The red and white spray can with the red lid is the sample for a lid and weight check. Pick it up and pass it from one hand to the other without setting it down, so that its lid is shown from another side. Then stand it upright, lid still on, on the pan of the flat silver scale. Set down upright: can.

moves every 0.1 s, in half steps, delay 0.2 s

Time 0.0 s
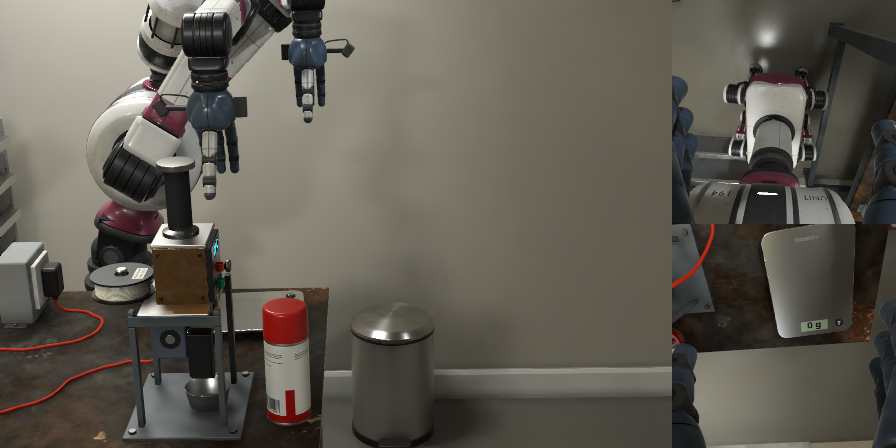C519 R448620659500600500501500600126t500425645i523574647m500574647r477574647e449565738 L484620777501600498499498400126t500576645i523426647m500426647r477426647e466576852

hold
R502500498
R507504493498496498500
R515512481492490499500
R527522469488482498500
R540530457483474497500e518510489
R550536445477468496500e524514488
R560542436471464497500e526516486
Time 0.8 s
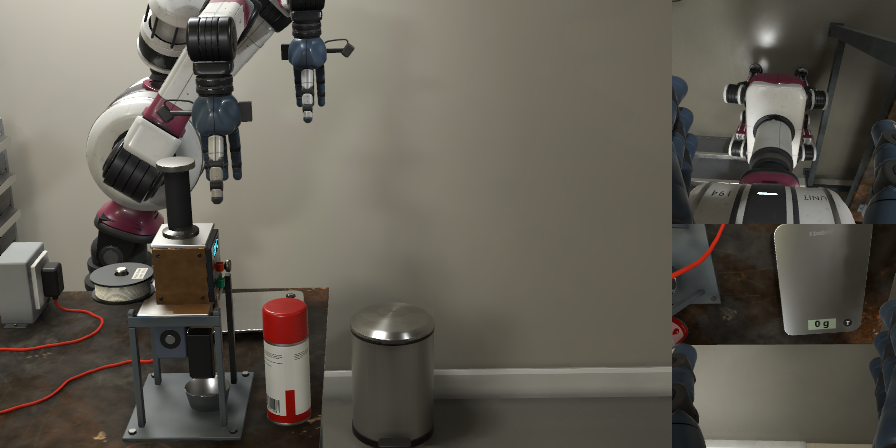C519 R454624653502600492488508599126t500425645i523574647m500574647r477574647e451566736 L484620777501600498499498400126t500576645i523426647m500426647r477426647e466576852

R569548428467460497500e528518483
R575552423464458500500e531522481
R578556420460456500500e535526480
R578558418454456503500e535528478
R574560417451458508500e537532478
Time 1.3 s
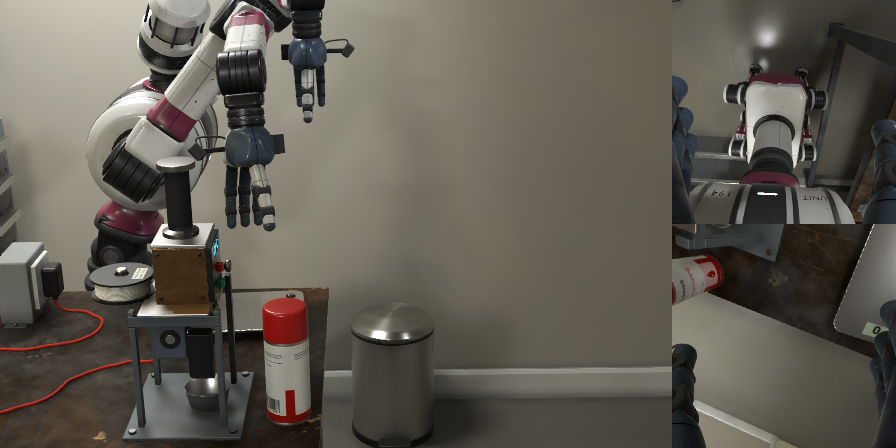C519 R469636635509595469458532585126t500425645i523574647m500574647r477574647e459571730 L484620777501600498499498400126t500576645i523426647m500426647r477426647e466576852

R566562420449462512500e539536476
R555562426448468519500e538540474
R535560431447474525500e534538474
R516560439447480533500e534540472
R498558448450488539500e532542471 Le496496501
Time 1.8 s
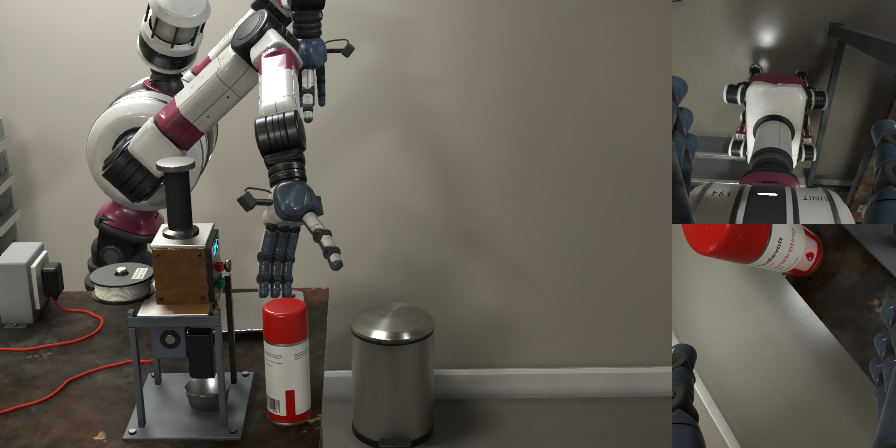C519 R486652614514576436429553547126t500425645i523574647m500574647r477574647e470582723 L484620777501600498499498400126t500576645i523426647m500426647r477426647e466576852

R477556461454496544500e530544471
R474550478457502549500e526542473
R492532499461502547500e520534485
R515512520464502540500e516526497
R538496536467500532500e511520508
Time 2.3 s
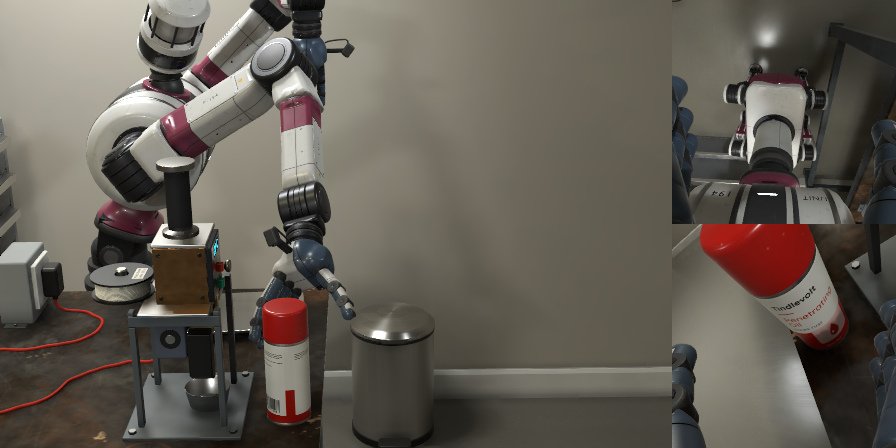C519 R483665603495546411409534522126t500425645i523574647m500574647r477574647e477592716 L484620777501600498499498400126t500576645i523426647m500426647r477426647e466575852

R540492544470502527500e509516507
R532490549472504525500e508514509
R522492551475506522500e508514509
R520490551479506522500e505510505
R514492548483508519500e505508503
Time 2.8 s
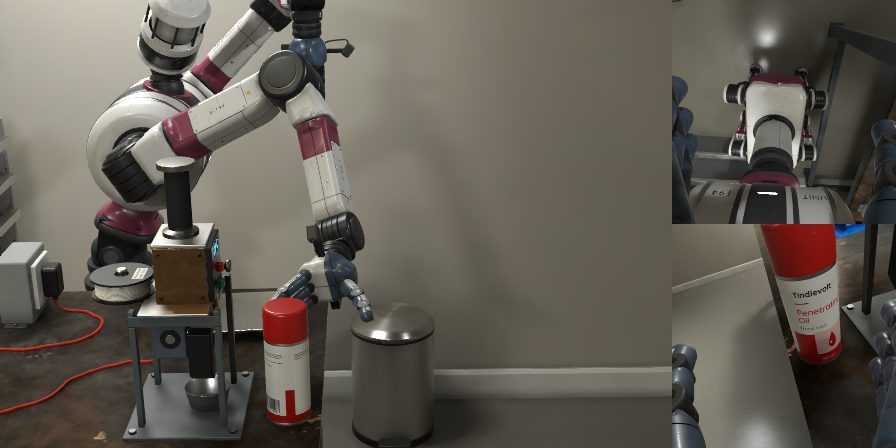C519 R492663615484515402402511518126t500425645i523574647m500574647r477574647e479596719 L484620777501600498499498400126t500576645i523426647m500426647r477426647e465575852

R511492541486508516500e505508503
R508494535490508512500e504508501
R504494528493506509500e503506504
R501498518495504507500e503506504
R501500508e502504500
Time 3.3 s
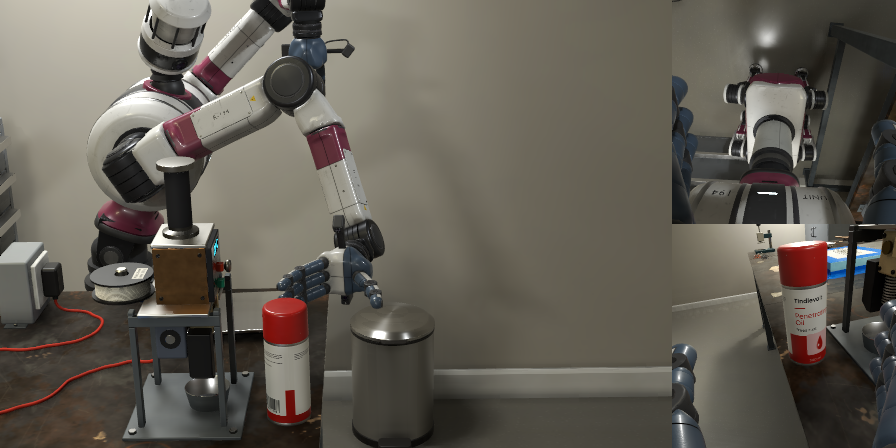C519 R495661625477502403403500523126t500425645i523574647m500574647r477574647e480597720 L484620777501600498499498400126t500576645i523426647m500426647r477426647e466575852

R500502502
hold
hold
R500498500
hold
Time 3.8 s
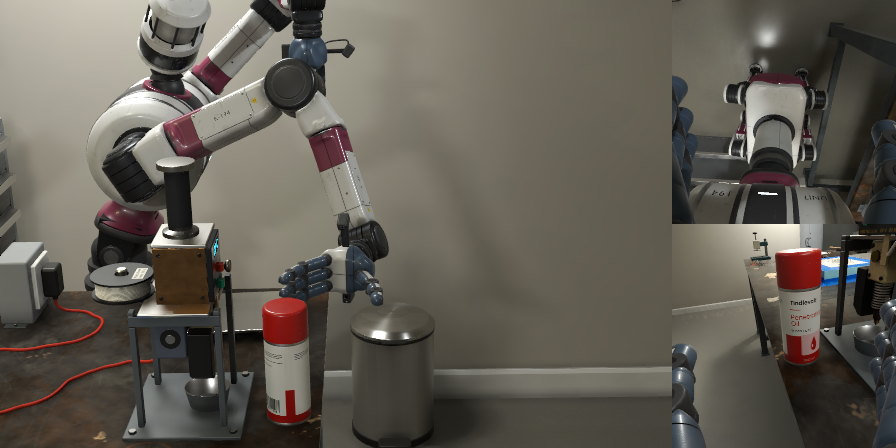C519 R495661627475500403403499525126t500425645i523574647m500574647r477574647e480598720 L484620777501600498499498400126t500576645i523426647m500426647r477426647e466575852

Rt500502500i500498500m500498500r500498500
R498502498t500505502i500498501m500498501r500498501
R493504495t500502500i500498500m500498500r500498500
R490510489t500504502i500498501m500498501r500498501
R487514484t500514504i500493502m500493502r500493502
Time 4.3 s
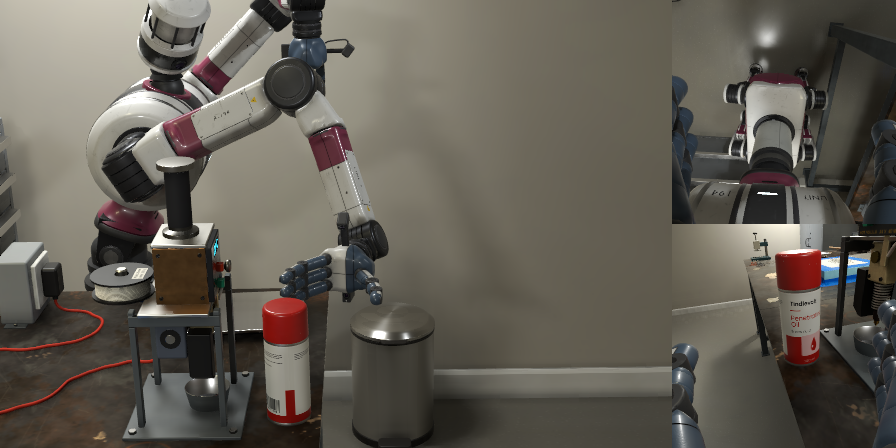C519 R494661627475500403403499524126t500427646i523572647m500572647r477572647e480598719 L484620777501600498499498400126t500576645i523426647m500426647r477426647e466575852

R484514476t500503499i500496499m500496499r500496499
R483514472t500500498i500498499m500498499r500498499
R483514468t500497497i500499498m500499498r500499498
R480514465t500500498i500497499m500497499r500497499
R479512461t500502499i500496500m500496500r500496500
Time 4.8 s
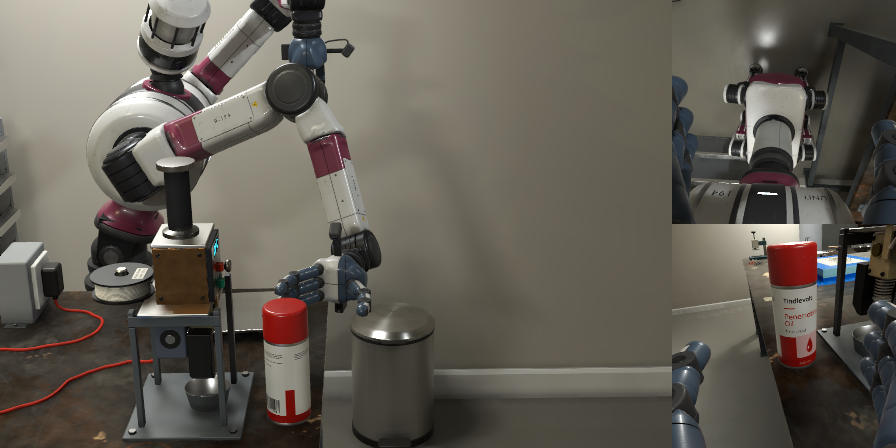C519 R490665620475500403403499525117t500432646i523567647m500567647r477567647e481601716 L484620777501600498499498400126t500576645i523426647m500426647r477426647e466575852

R479510457t500504499i500495500m500495500r500495500
R480510453t500504500i500495500m500495500r500495500e500510464
R482508450
R482508450t500503500
R484504452t500501500i500499500m500499500r500499500
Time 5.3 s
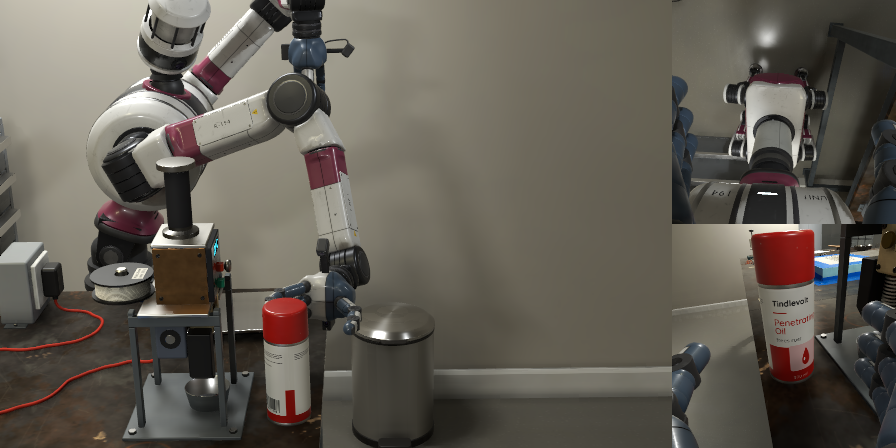C519 R485668608475500403403499525106t500436645i523560647m500560647r477560647e482604707 L484620777501600498499498400126t500576645i523426647m500426647r477426647e466576852

R486504452t500507502i500495501m500495501r500495501
R486502452t500500501i500499500m500499500r500499500
R488502453t500501500i500501500m500501500r500501500e492506465
R491500455t500499499
R492500461
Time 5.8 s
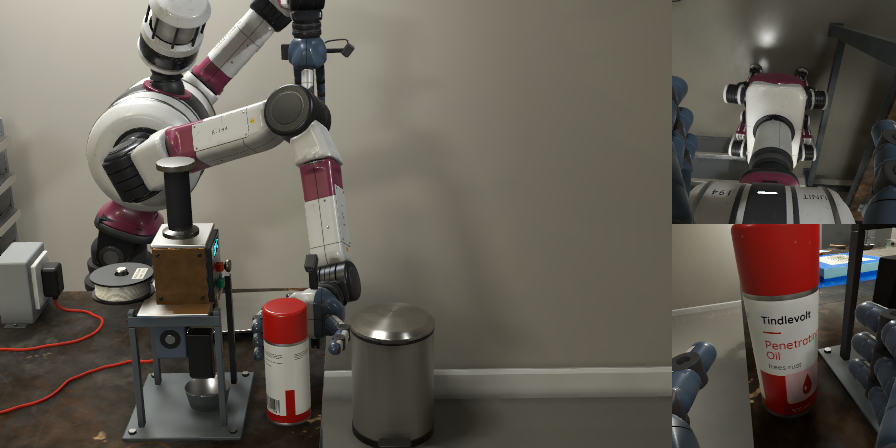C519 R481669597475500403403499525100t500440646i523557647m500557647r477557647e481608699 L484620777501600498499498400126t500576645i523426647m500426647r477426647e466576852

R491502469t500500499
R495502479
R495500485
R499498492
hold
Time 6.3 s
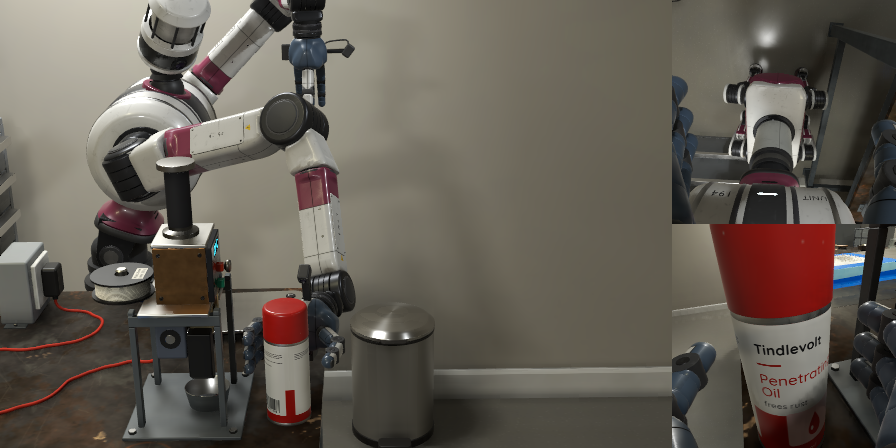C519 R479669588475500403403499525102t500439645i523559647m500559647r477559647e480610694 L484620777501600498499498400126t500576645i523426647m500426647r477426647e466575852

hold
hold
R498500500t500504500i500497500m500497500r500497500
R496500501t500505500i500496500m500496500r500496500
Ri500495500m500495500r500495500
Rt500503500i500495500m500495500r500495500
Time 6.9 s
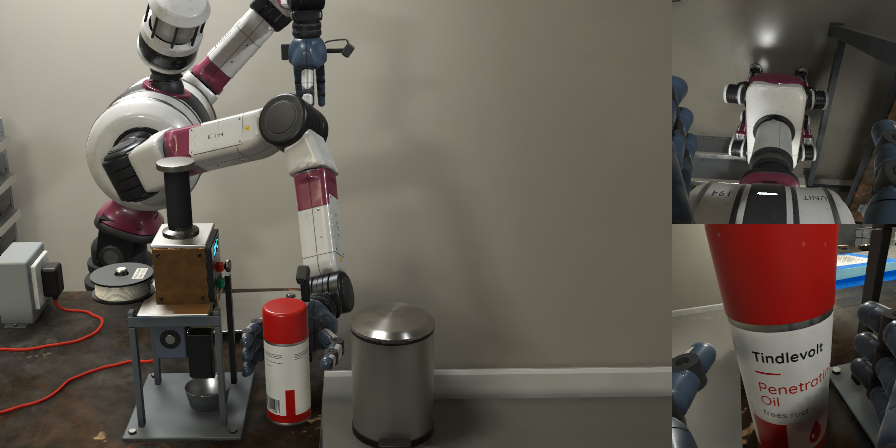C519 R479669588475500403403499525099t500441645i523558647m500558647r477558647e480610694 L484620777501600498499498400126t500576645i523426647m500426647r477426647e466575852

Rt500502500i500495500m500495500r500495500
Rt500502500i500495500m500495500r500495500
Rt500503500i500495500m500495500r500495500
Rt500504500i500495500m500495500r500495500
Rt500504500i500495500m500495500r500495500
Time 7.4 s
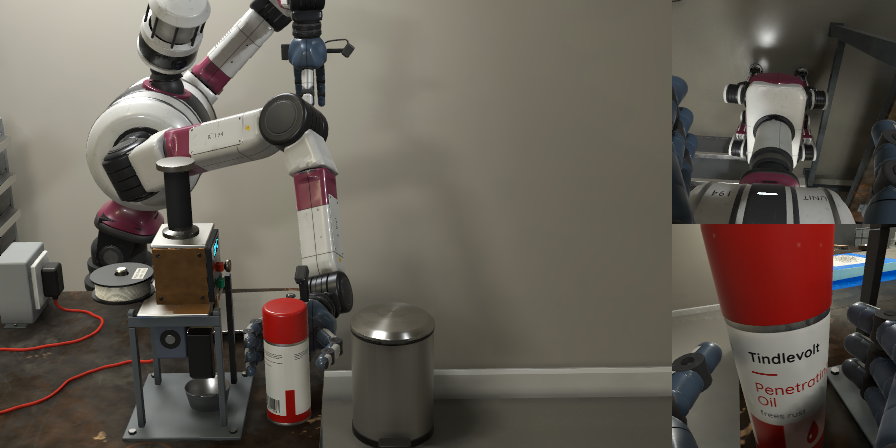C519 R478669588476500403403499524088t500445645i523550647m500550647r477550647e480610694 L484620777501600498499498400126t500576645i523426647m500426647r477426647e466575852

Rt500504500i500495500m500495500r500495500
Rt500504500i500495500m500495500r500495500
Rt500505500i500495500m500495500r500495500
Rt500505500i500495500m500495500r500495500
Rt500505500i500495500m500495500r500495500
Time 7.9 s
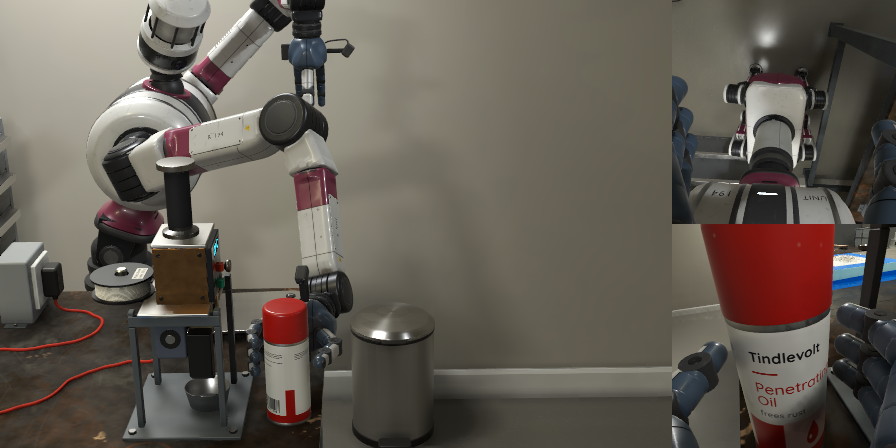C519 R478669588476500403403499524075t500450645i523543647m500543647r477543647e480610694 L484620777501600498499498400126t500576645i523426647m500426647r477426647e466575852

Rt500504500i500495500m500495500r500495500
Rt500504500i500495500m500495500r500495500
Rt500505500i500495500m500495500r500495500
Rt500505500i500495500m500495500r500495500
Ri500498500m500498500r500498500
